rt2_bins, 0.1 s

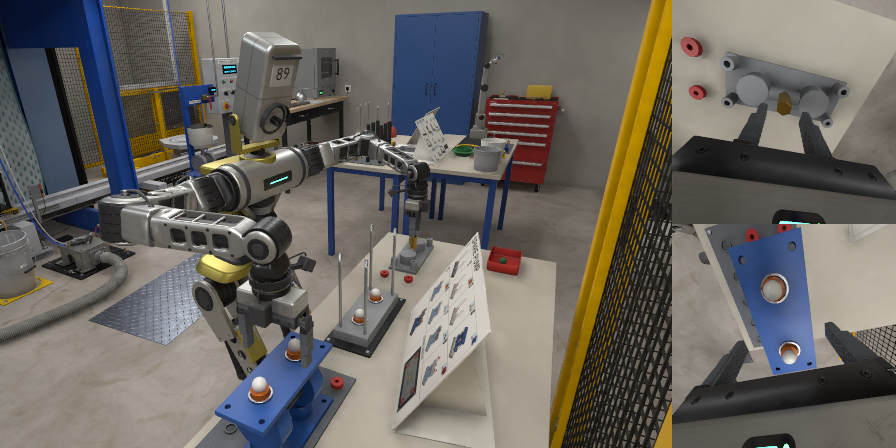R 460 -425 214, 0 0 -100, 99 13 0, 108. L 359 410 109, 0 0 -100, -12 99 0, 45. Base. Camera 877 -859 696, -51 77 -39, 83 55 -1

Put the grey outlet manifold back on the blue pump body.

0 128 129 124 128 128 128 4 128 128 128 128 128 128 150 128 128 128
